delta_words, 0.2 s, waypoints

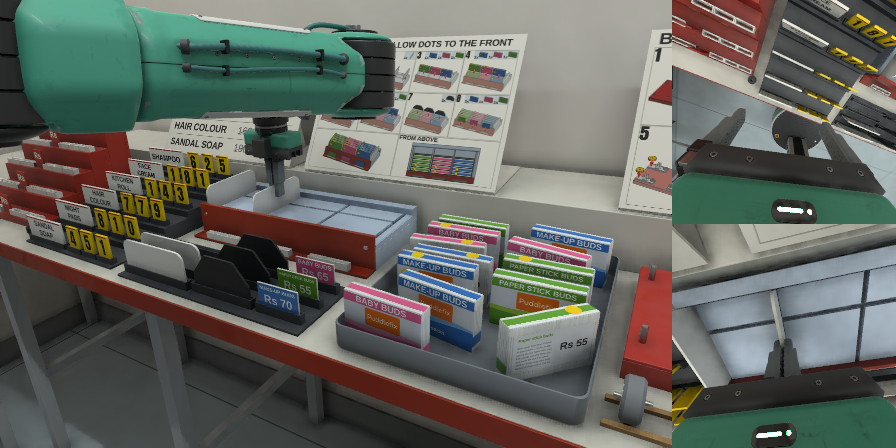R -137 316 983, -1 100 0, 85 0 -53, 3. L -585 125 996, 0 100 0, 95 0 -33, 110. Base. Camera 1226, -2 38 93, 100 5 0

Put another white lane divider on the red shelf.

R right 1 down 1 tipaway 0 open 19 L right 0 tipaway 0 B500500500
